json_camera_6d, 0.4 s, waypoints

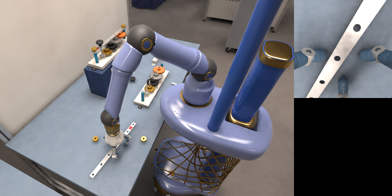R -149 254 895, 1 70 71, 85 37 -37, 56, tips 0 -36 138, 31 18 137, -31 18 137. Base. Camera 822, 0 -70 -71
{"arm": {"position": [-0.149, 0.254, 0.895], "rotation": [0.519, -0.612, 0.596, 0.855, 0.367, -0.367], "gripper": 0.056, "thumb": [0.000, -0.036, 0.138], "index": [0.031, 0.018, 0.137], "middle": [-0.031, 0.018, 0.137]}, "base": [0.000, 0.000, 0.000]}

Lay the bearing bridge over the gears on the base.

{"arm": {"position": [-0.149, 0.255, 0.898], "rotation": [0.519, -0.612, 0.597, 0.855, 0.367, -0.367], "gripper": 0.043, "thumb": [0.000, -0.032, 0.132], "index": [0.024, 0.014, 0.132], "middle": [-0.024, 0.015, 0.132]}, "base": [0.000, 0.000, 0.000]}
